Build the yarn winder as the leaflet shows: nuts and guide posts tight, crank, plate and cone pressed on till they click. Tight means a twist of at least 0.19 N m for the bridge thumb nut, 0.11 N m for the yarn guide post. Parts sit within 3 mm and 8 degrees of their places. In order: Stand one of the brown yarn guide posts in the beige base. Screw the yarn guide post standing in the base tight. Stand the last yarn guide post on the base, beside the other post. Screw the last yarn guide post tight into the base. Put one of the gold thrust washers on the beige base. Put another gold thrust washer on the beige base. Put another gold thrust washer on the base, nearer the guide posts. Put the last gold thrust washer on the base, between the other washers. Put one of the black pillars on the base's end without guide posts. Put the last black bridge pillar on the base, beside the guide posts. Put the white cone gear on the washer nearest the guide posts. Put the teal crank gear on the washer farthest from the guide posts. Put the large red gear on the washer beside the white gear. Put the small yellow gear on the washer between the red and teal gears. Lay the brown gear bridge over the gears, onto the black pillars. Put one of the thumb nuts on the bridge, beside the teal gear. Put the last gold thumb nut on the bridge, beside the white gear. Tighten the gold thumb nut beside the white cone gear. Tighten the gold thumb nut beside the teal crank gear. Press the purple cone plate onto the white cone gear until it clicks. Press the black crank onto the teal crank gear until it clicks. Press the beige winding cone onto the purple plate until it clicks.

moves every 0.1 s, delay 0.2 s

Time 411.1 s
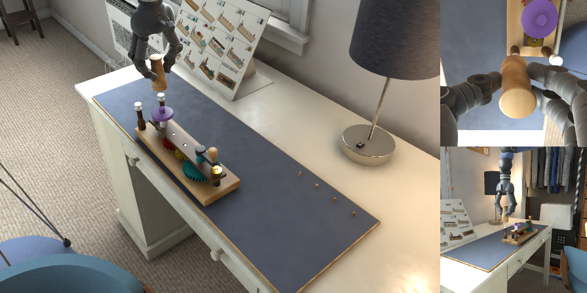C541 R460620461497600503419499441024t500477676i515523678m485523678e479495357

R504504476499499501500e498505475
R501510490
R499509498
hold
hold
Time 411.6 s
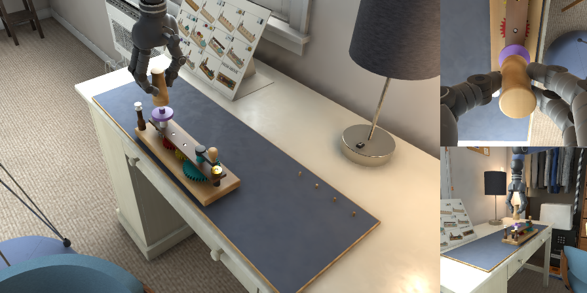C541 R463622447495600502421497439024t500477676i515523678m485523678e478497346

hold
R498501501
R498504502
R498505501
R498504501
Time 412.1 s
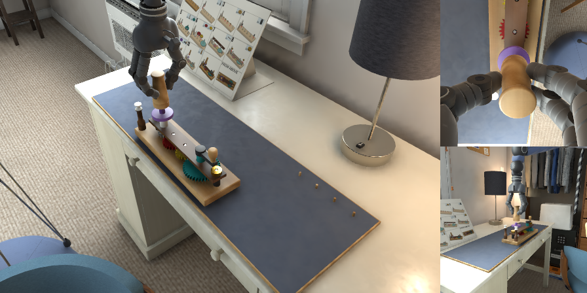C541 R463622447495600502420497439024t500477676i515523678m485523678e479497346

R498505500
R498505500
hold
R499500501
hold
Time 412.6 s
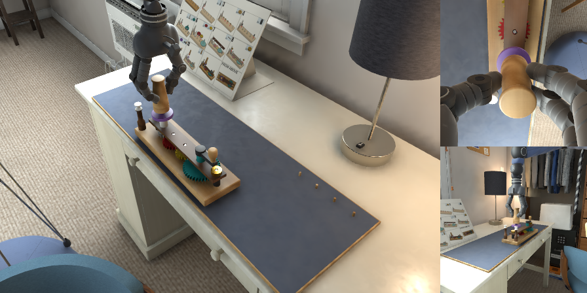C541 R462626447495600502421497439024t500477676i515523678m485523678e479499347

hold
R499502500
R499506500
R498507500
R498505501
